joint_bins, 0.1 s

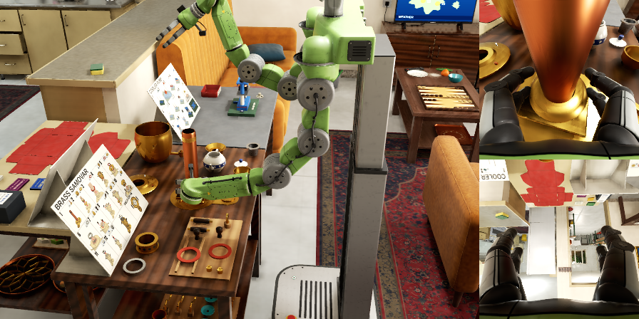R joints 7 33 66 63 133 138 35, 692 -242 591, 78 0 -62, 0 100 0, 126, tips 18 -74 147, 18 74 147, -18 74 147, -18 -74 147. L joints 3 0 30 50 92 -89 22, 567 3 61, 23 -87 -44, -97 -26 0, 78, tips 18 47 147, 18 -47 147, -18 -55 146, -18 55 146. Torso joints 736. Base. Camera 124 1632 1111, 13 -86 -49, -99 -14 -2

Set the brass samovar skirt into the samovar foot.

128 128 128 128 128 128 128 255 128 128 128 128 128 128 128 128 128 128 128 128 128 128 128 128 128 128 128 220 128 133 128 128 123 128 128 123 131 128 133 131 128 128 128 128
